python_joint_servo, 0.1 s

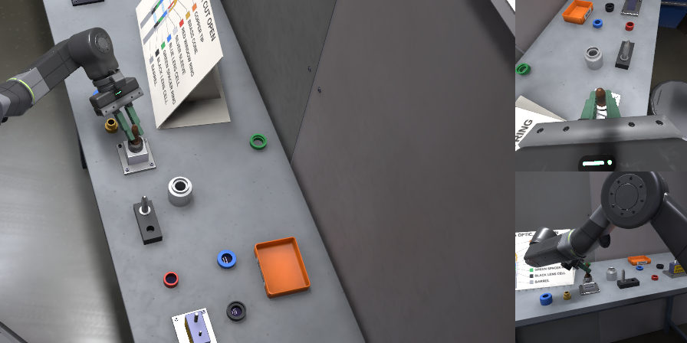R joints -54 56 50 -40 94 -61, 574 385 105, 36 -61 -71, -86 -51 0, 15. Torso joints 334. Camera 510 -647 1582, 19 51 -84, 98 -18 12
arm.servo_j([-0.948, 0.983, 0.872, -0.703, 1.643, -1.073])
arm.gripper.move(0.015)
torso.move(0.334)

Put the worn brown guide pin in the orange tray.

arm.servo_j([-0.948, 0.981, 0.860, -0.703, 1.656, -1.083])
arm.gripper.move(0.000)
